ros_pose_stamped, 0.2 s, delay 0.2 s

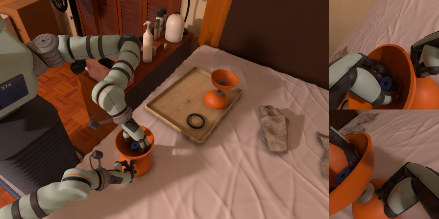R 620 111 54, -27 85 -45, 94 13 -33, 0, tips 18 37 67, 14 40 104, 5 37 62. L 614 146 111, -1 -1 -100, -100 -9 1, 34, tips 13 -16 104, 18 -63 105, 3 -63 105. Base. Camera 837 -127 687, -29 61 -74, 85 52 9
right_pose: {position: {x: 0.6200, y: 0.1114, z: 0.0539}, orientation: {x: -0.621, y: -0.584, z: -0.224, w: 0.473}}
right_gripper: {position: 0.0000}
right_thumb: {thumb_x: 0.0177, thumb_y: 0.0373, thumb_z: 0.0674}
right_index: {index_x: 0.0145, index_y: 0.0398, index_z: 0.1045}
right_middle: {middle_x: 0.0049, middle_y: 0.0367, middle_z: 0.0623}
left_pose: {position: {x: 0.6142, y: 0.1460, z: 0.1108}, orientation: {x: 0.738, y: -0.675, z: 0.002, w: 0.007}}
left_gripper: {position: 0.0339}
left_thumb: {thumb_x: 0.0126, thumb_y: -0.0161, thumb_z: 0.1044}
left_index: {index_x: 0.0178, index_y: -0.0625, index_z: 0.1051}
left_middle: {middle_x: 0.0031, middle_y: -0.0627, middle_z: 0.1049}
base: {forward: 0.0000, left: 0.0000, turn_left: 0.000}

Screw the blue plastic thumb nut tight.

right_pose: {position: {x: 0.6202, y: 0.1138, z: 0.0464}, orientation: {x: -0.623, y: -0.583, z: -0.220, w: 0.472}}
right_thumb: {thumb_x: 0.0178, thumb_y: 0.0369, thumb_z: 0.0683}
right_index: {index_x: 0.0105, index_y: 0.0625, index_z: 0.1074}
right_middle: {middle_x: 0.0049, middle_y: 0.0366, middle_z: 0.0622}
left_pose: {position: {x: 0.6163, y: 0.1464, z: 0.1104}, orientation: {x: 0.819, y: -0.574, z: 0.001, w: 0.001}}
left_gripper: {position: 0.0340}
left_thumb: {thumb_x: 0.0124, thumb_y: -0.0160, thumb_z: 0.1044}
left_index: {index_x: 0.0178, index_y: -0.0624, index_z: 0.1051}
base: {forward: 0.0000, left: 0.0001, turn_left: 0.000}
